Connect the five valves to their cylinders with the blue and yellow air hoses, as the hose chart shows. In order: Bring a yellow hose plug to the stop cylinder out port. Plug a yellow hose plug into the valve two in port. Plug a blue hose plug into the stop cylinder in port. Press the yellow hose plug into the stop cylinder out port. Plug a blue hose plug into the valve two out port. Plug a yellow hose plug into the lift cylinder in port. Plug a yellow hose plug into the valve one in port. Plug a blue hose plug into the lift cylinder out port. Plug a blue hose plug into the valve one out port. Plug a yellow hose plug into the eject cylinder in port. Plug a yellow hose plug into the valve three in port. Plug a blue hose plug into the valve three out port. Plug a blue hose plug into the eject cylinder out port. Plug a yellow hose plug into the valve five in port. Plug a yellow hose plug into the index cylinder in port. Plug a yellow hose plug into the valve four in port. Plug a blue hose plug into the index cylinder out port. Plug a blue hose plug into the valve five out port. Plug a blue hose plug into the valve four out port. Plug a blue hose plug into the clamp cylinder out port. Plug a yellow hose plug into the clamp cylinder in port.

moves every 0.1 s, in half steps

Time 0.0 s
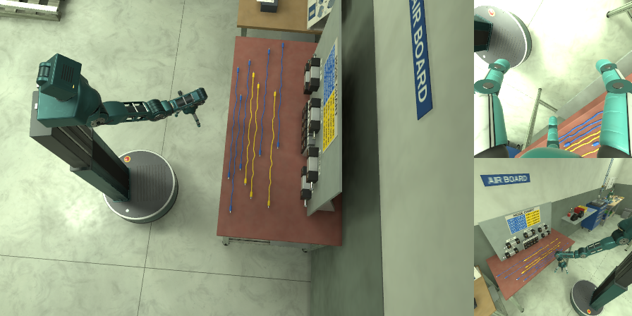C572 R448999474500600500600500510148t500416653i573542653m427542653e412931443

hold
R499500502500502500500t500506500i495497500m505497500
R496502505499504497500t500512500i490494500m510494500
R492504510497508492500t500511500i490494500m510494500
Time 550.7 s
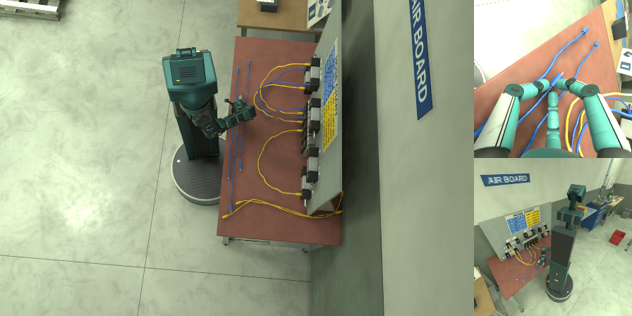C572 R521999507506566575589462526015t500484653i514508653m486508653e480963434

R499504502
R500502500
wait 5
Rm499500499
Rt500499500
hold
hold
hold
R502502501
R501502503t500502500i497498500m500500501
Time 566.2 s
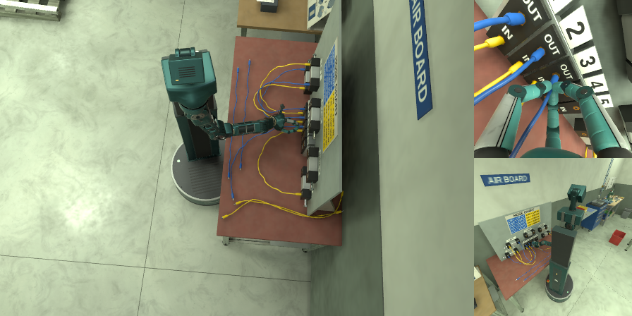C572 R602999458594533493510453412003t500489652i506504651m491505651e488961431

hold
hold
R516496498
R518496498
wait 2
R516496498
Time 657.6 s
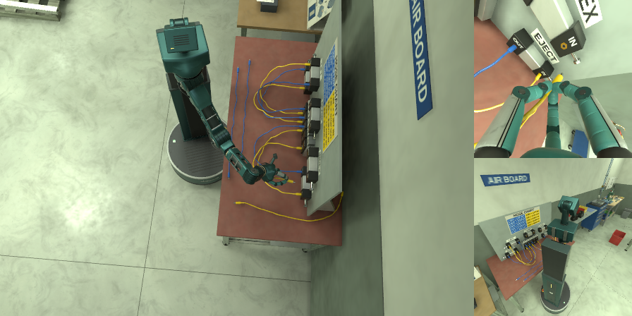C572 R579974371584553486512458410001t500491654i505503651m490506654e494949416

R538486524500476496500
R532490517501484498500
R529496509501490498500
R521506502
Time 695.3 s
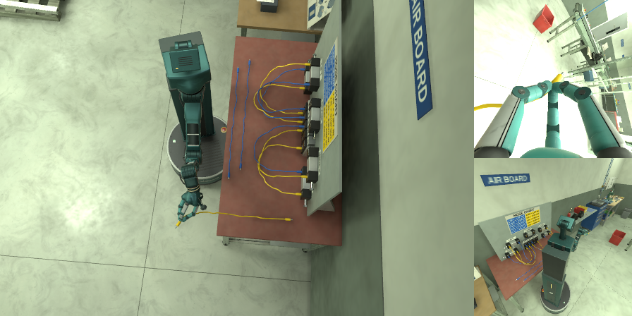C572 R449958315457547423413456521000t500490654i505503652m492505654e458980400

R500458500e503458499
R500458500e501458498
R500458500e501458498
R500460500e502460501
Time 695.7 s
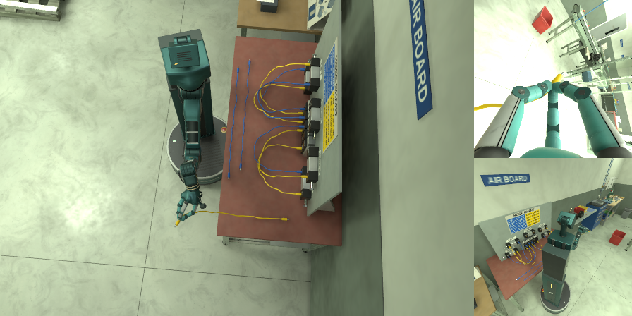C572 R449950315457547423413456521000t500490654i505503652m492505654e458971400

R500460500e502460501
R500460500e502460501
R500460500e502460501
R500460500e502460501
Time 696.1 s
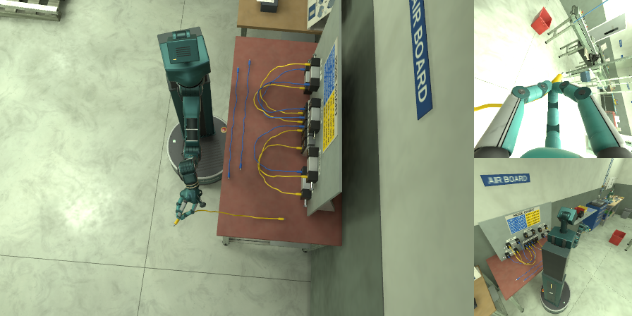C572 R449941315457547423413456521000t500490654i505503652m492505654e458963400

R500462500e501460503
R500456500e500456500
R500456500e500456500
R500456500e500456500
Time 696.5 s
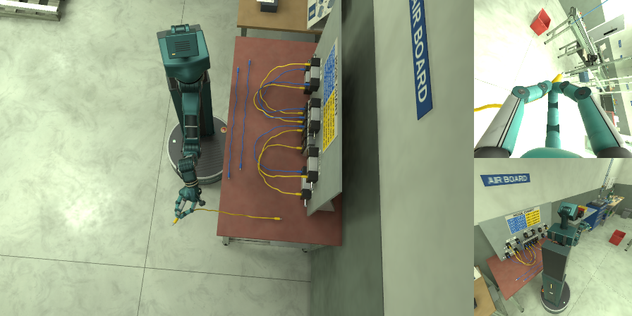C572 R449932315457547423413456521000t500490654i505503652m492505654e458954400

R500458500e502458501
R500458500e502458501
R499456502e500456500
R499454502e500456500
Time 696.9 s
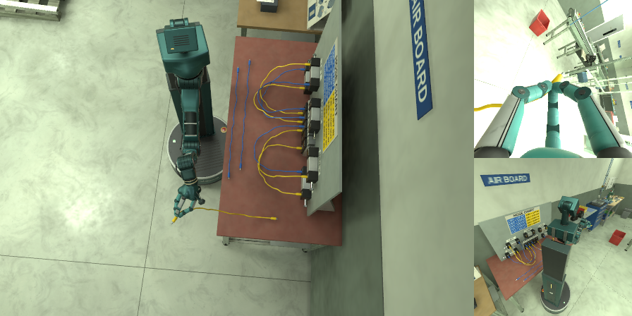C572 R449923315457547423413456521000t500490654i505503652m492505654e458945400

R500454500e501454498
R500458500e502458501
R502458501e502458501
R502458501e502458501
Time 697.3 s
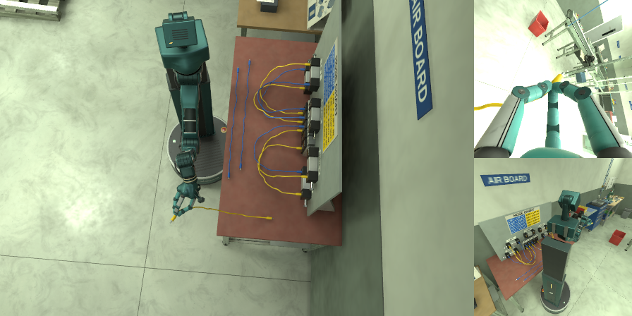C572 R449915315457547423413456521000t500490654i505503652m492505654e458936400

R500460500e502458501
R500466500e500464504
R500476500e500472504
R500482500e501480503
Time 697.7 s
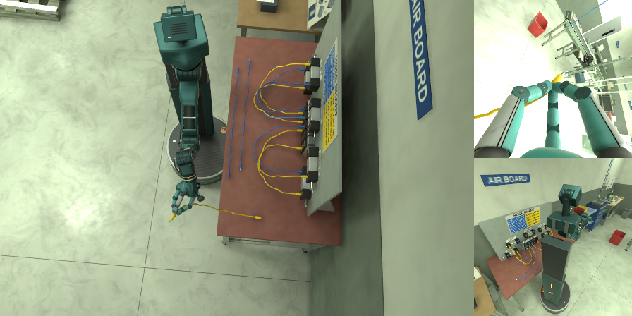C572 R449908315457547423413456521000t500490654i505503652m492505654e458928401

hold
hold
hold
hold
hold
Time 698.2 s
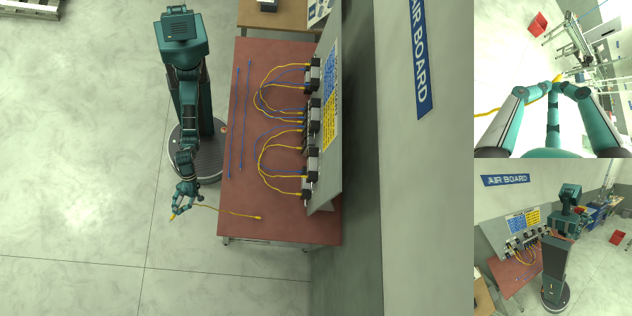C572 R449907315457547423413456521000t500490654i505503652m492505654e458927401

R504492500497498501500
R510486497495494502500
R521476495491486505500
R529468492487480506500
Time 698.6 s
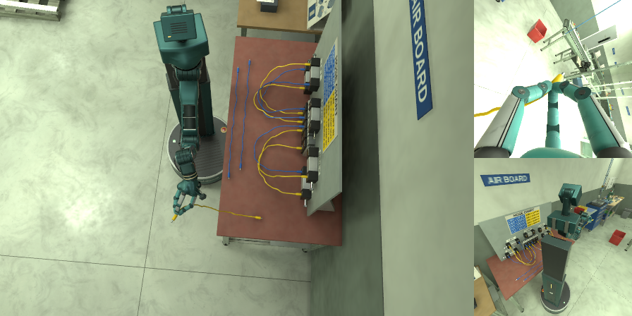C572 R452903314462542418412455517000t500490654i505503652m492505654e458927401

R537460489484476507500
R541456488482474508500
R545452490483474506500
R548452493483474504500
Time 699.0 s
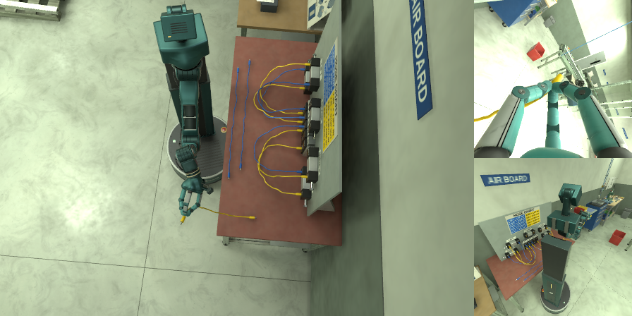C572 R461894312476530408412453507000t500490654i505503652m492505654e459926400

R552454494486476503500
R555458496487476501500
R560460496487476501500
R564462495487478501500
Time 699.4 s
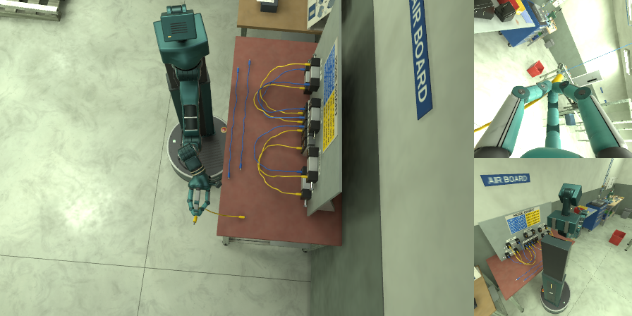C572 R474885311492520402413451497000t500490654i505503652m492505654e461923398

R564462495487478499500
R564462495489478500500
R565464493489478500500
R565466493489480500500
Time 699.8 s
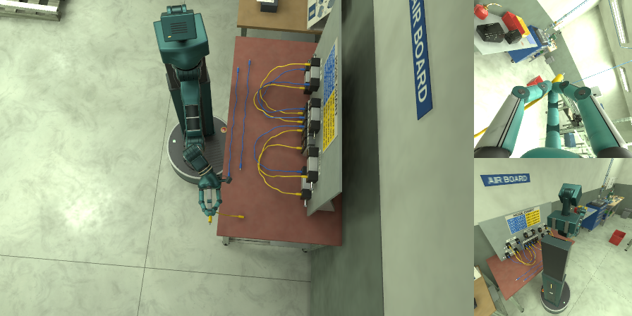C572 R488877310508512401414451487000t500490654i505503652m492505654e465920396

R563470493489480500500
R565472493489480500500
R566474496489478500500
R568476497492478499500
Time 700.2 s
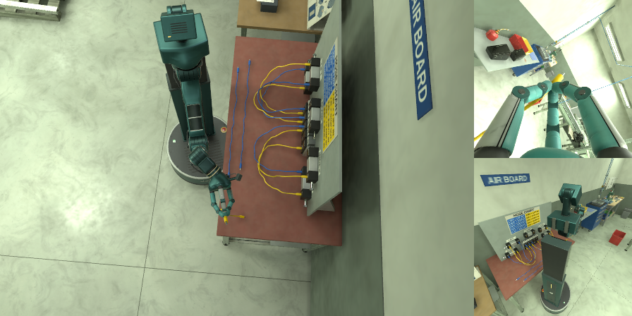C572 R503871309522505403416450478000t500490654i505503652m492505654e469917394

R567474494492478499500
R566474491494478500500
R564476491494478498500
R567478494495478496500
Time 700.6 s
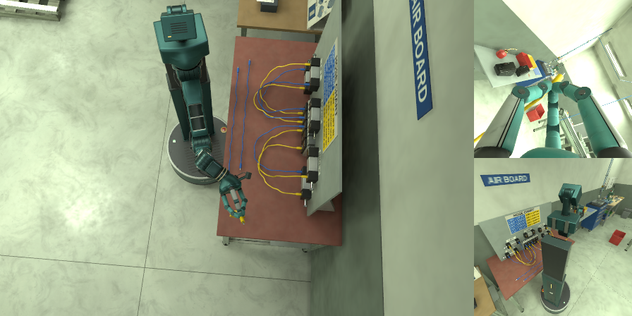C572 R517865307537500407420450468000t500490654i505503652m492505654e473911392

R569478493495478496500
R569482493496478499500
R563484493496478499500
R553486491499482497500
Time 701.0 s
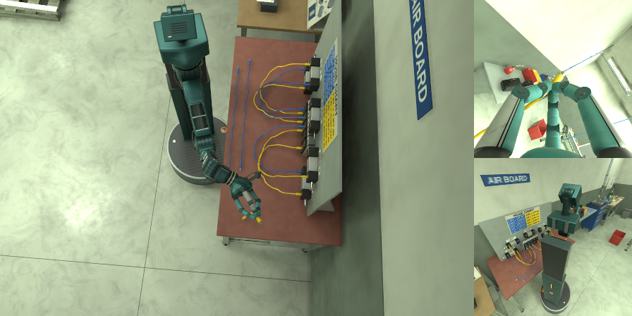C572 R530862306550497413424450458000t500490654i505503652m492505654e477905390

R537490493499488497500
R523492496498492499500
R510498497
R503498499500498500500
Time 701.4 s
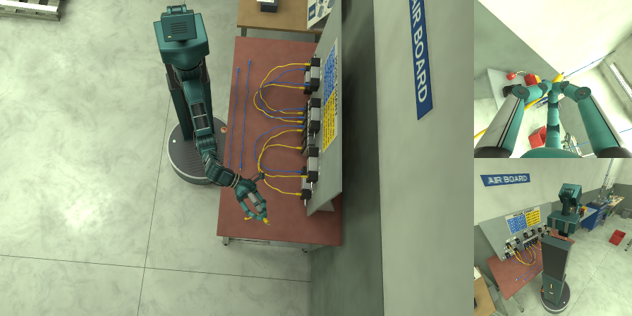C572 R536861305555496417427450454000t500490654i505503652m492505654e479901389

hold
hold
hold
hold
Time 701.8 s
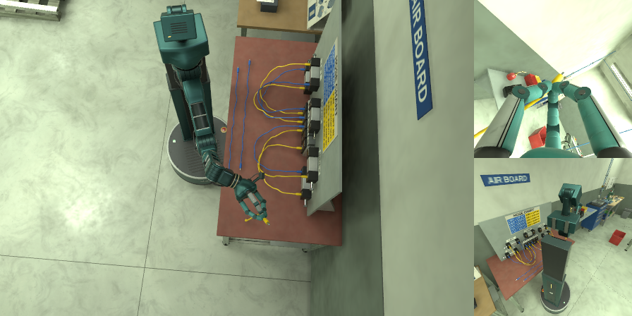C572 R536860305556496417427450453000t500490654i505503652m492505654e479901389

hold
hold
hold
hold
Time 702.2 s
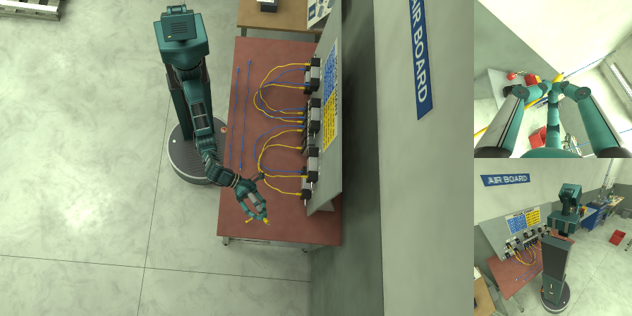C572 R536860305556496417427450453000t500490654i505503652m492505654e479901389

hold
hold
hold
hold
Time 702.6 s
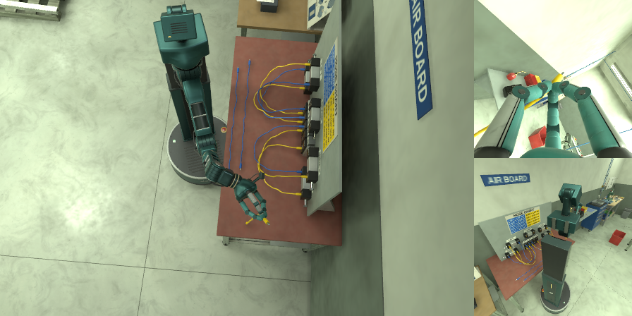C572 R536860305556496417427450453000t500490654i505503652m492505654e479901389

hold
hold
hold
hold
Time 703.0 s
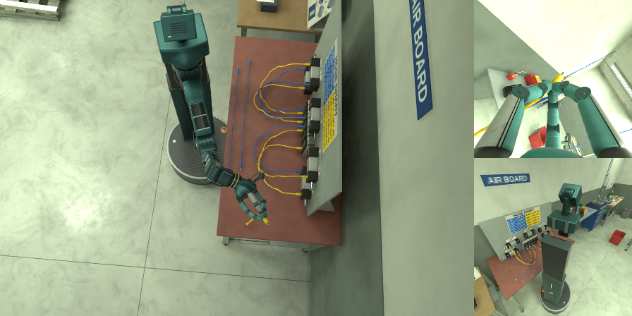C572 R536860305556496417427450453000t500490654i505503652m492505654e479901389

hold
R500506504502500501500
R503516510504498501500
R507532516505496504500
R508548523505496504500
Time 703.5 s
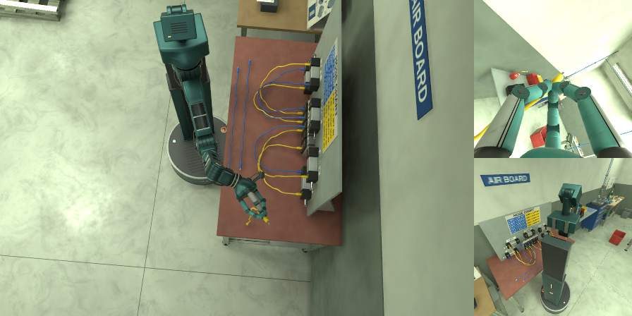C572 R537864307557499418428450451000t500490654i505503652m492505654e479903390

R510560530507496505500
R511566537509494506500
R512566541509494506500
R509564542509494506500
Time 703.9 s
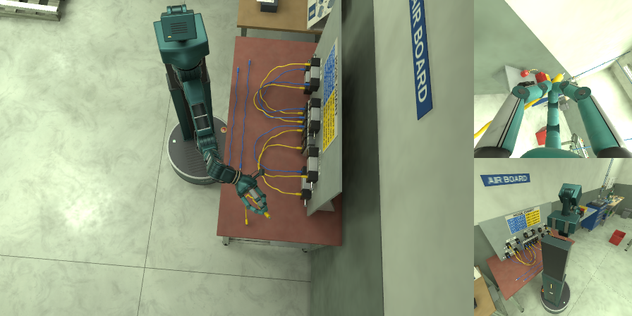C572 R539877314559506420432450446000t500490654i505503652m492505654e479913395

R508562544509494506500
R507560543507494505500
R505558547505496504500
R504556549505496504500
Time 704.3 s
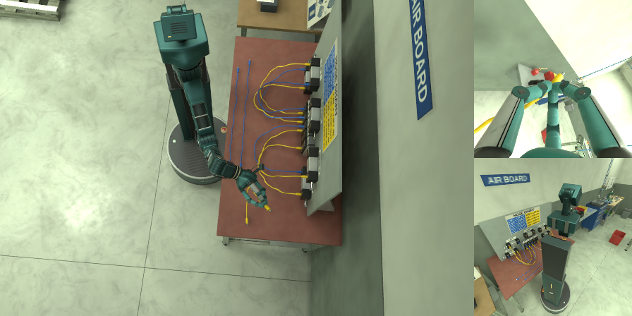C572 R540890324562512422436451441000t500490654i505503652m492505654e479923401

R505554553505496504500
R506552556505496504500
R505552558505496504500
R503554559505496504500
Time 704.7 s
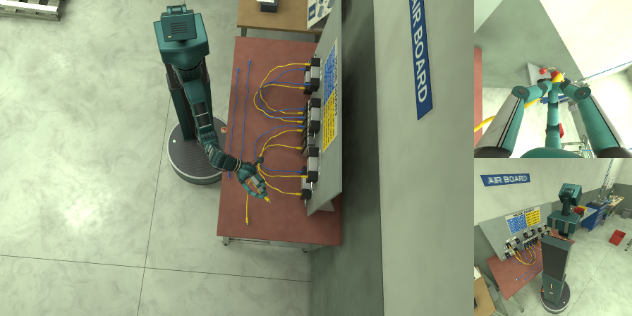C572 R541902335564516425439451438000t500490654i505503652m492505654e478933410

R504554560505496504500
R504552560505496504500
R504552560505496504500
R506552562505496504500
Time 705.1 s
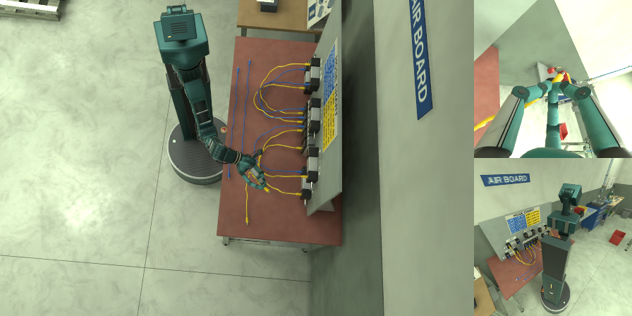C572 R542912347565520427442451435000t500490654i505503652m492505654e477942421

R506552562505494504500
R506552560505494504500
R505550558505494504500
R503548557505494504500
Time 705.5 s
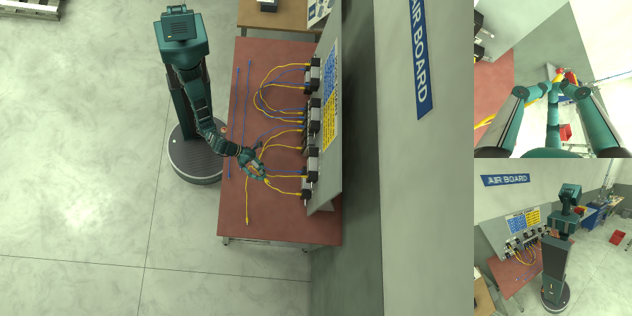C572 R543924361567525430446452431000t500490654i505503652m492505654e475949432

R505548558504492506500
R506548560506492507500
R506548560506492507500
R506546560505492504500
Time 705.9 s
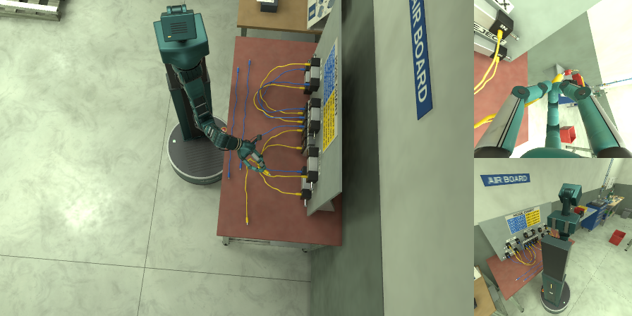C572 R544935374569530435452452427000t500490654i505503652m492505654e472953442

R508546561505490504500
R507546563504490506500
R508546561504490506500
R507546559505490504500
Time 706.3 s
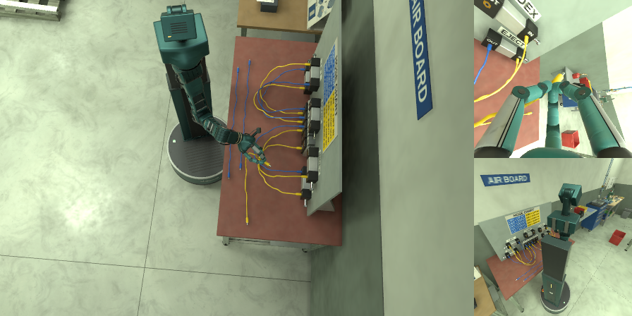C572 R546945387572535440459453422000t500490654i505503652m492505654e468956452

R507546559505488504500
R508546561504488506500
R510544562504486506500
R514542563504486506500
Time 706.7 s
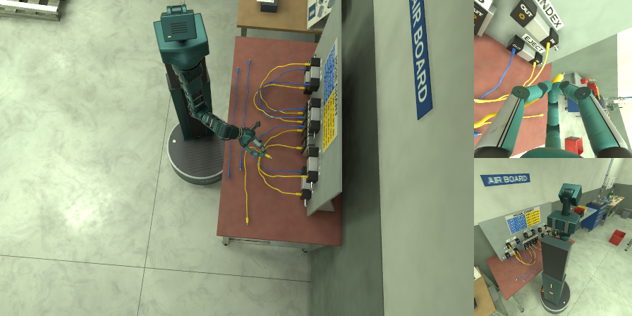C572 R547953399575539447466454418000t500490654i505503652m492505654e463958461

R518542563506484507500
R522542560504484506500
R524540559504482506500
R527540558504482506500
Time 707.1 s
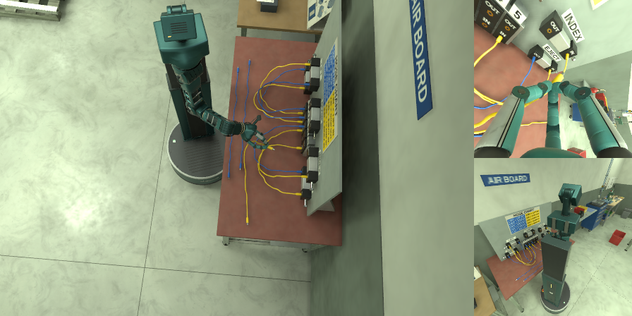C572 R552963414579544458479455413000t500490654i505503652m492505654e460958465

R530544561503480508500
R530544559503480508500
R531538553502480505500
R526530543503482503500
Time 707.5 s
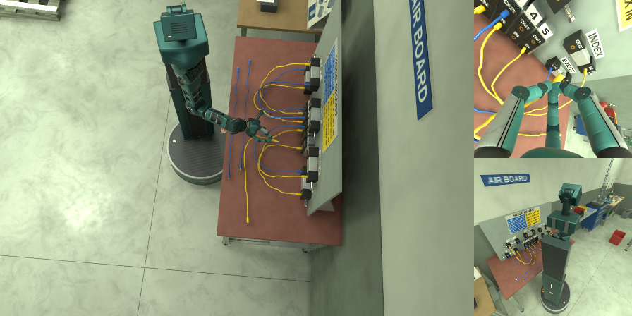C572 R559972426582549470493456410000t500490654i505503652m492505654e460958465

R520522531503488503500
R512514520501492503500
R505506510
hold
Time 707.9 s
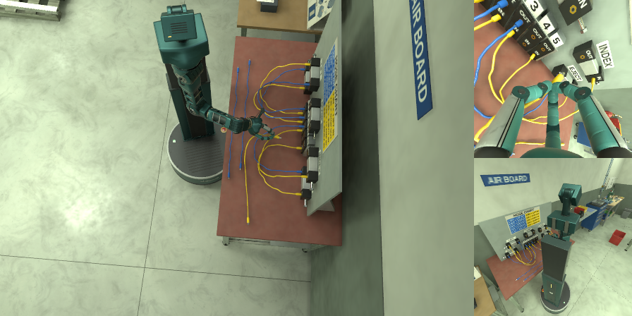C572 R562976431583550476500457410000t500490654i505503652m492505654e461958465

hold
hold
R500504500
R500516500e501514498
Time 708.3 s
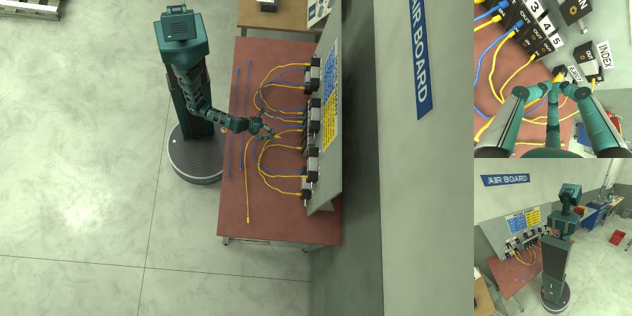C572 R561976431583550476500457410000t500490654i505503652m492505654e461958465

R500532500e503532499
R500546500e500544500
R501554498e499544502
R500552500e500542500
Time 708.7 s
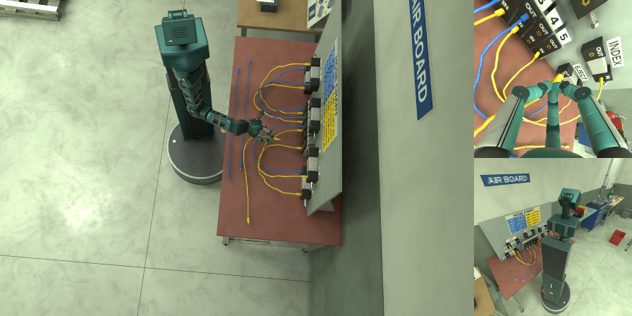C572 R562985431583550476500457410000t500490654i505503652m492505654e460966465

R500544500e500542500
R500540500e500542500
R500538500e503542499
R500528500e503542497
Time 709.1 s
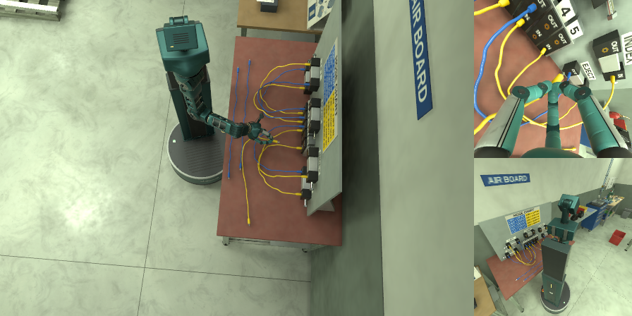C572 R562994431583550476500457410000t500490654i505503652m492505654e460975465

hold
hold
hold
hold
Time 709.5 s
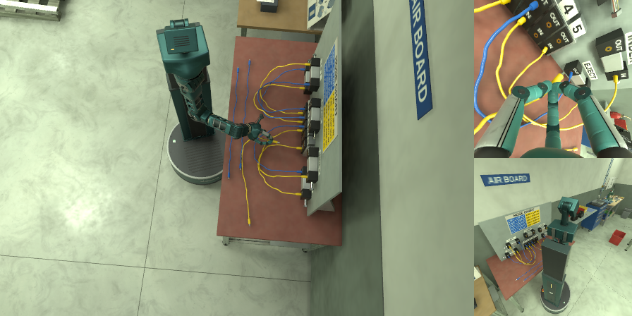C572 R562995431583550476500457410000t500490654i505503652m492505654e461978465

hold
hold
hold
hold
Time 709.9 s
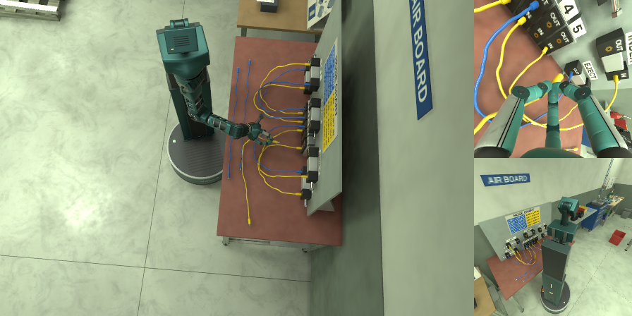C572 R562996431583550476500457410000t500490654i505503652m492505654e461978465

hold
hold
hold
hold
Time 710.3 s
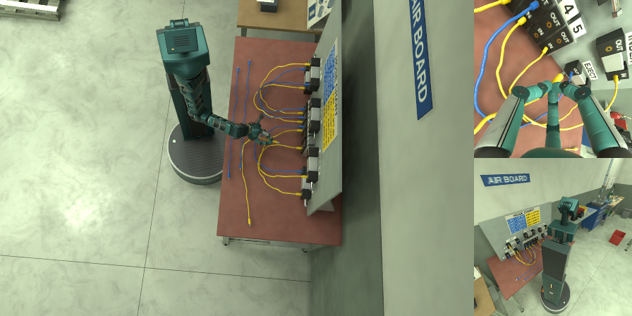C572 R562996431583550476500457410000t500490654i505503652m492505654e461978465

hold
R505504504499498502500
R513512510499496502500
R524520516497494501500
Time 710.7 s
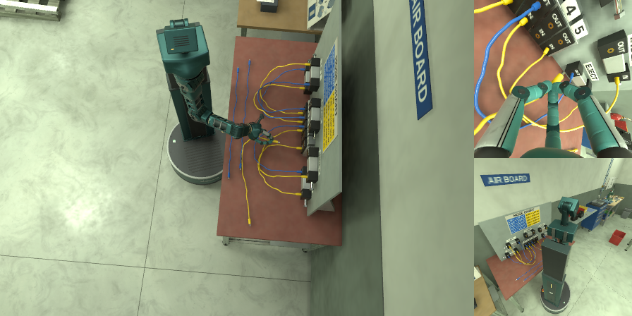C572 R563997432583551477502457410000t500490654i505503652m492505654e462978464

R533526519497490503500
R542532525498486506500
R547536527500486504500
R551540524503488503500
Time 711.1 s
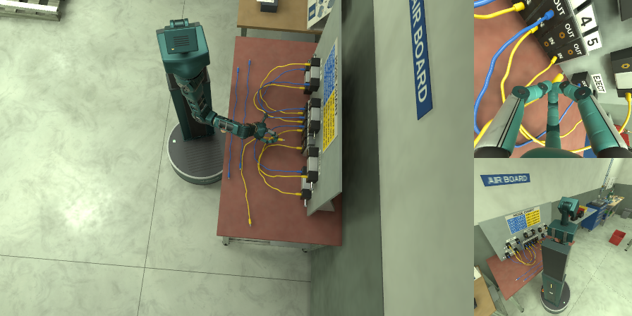C572 R571999437583553483510455411000t500490654i505503652m492505654e467977462

R551540522505488504500
R551538518510490506500
R550536515517490507500
R547536512524488510500
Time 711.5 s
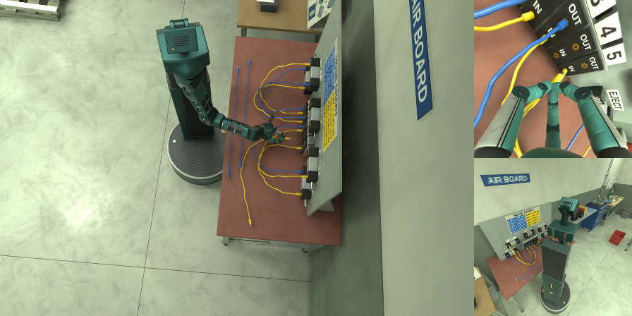C572 R582999442582556493518462409000t500490654i505503652m492505654e478975458

R546536508528488511500
R543532504524490510500t500510495i493496496m512493493
R538530502517492507500t500509496i494496497m511494494
R526524499t500510495i493496496m512493493
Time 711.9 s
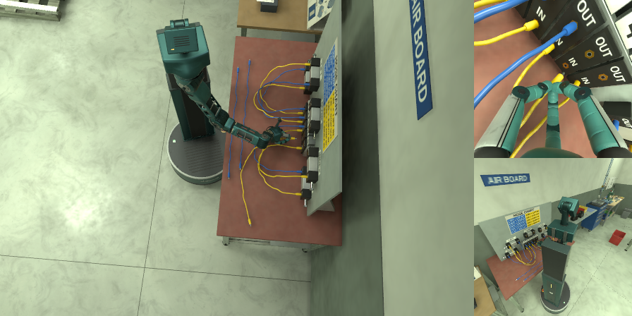C572 R590999444579561508527478406000t500490654i505503652m492505654e492969450

R516518498t500511495i492495495m513492492
R509512499t500509496i494497497m510494494
R504506500
R502504501i494496496m511494493
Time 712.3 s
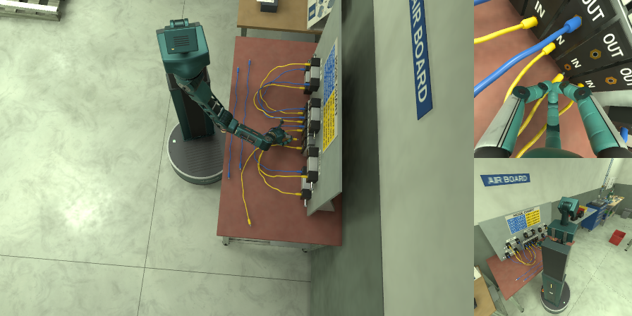C572 R594999444578562510528480406000t500490654i505503652m492505654e496967449

R500502500
hold
hold
hold
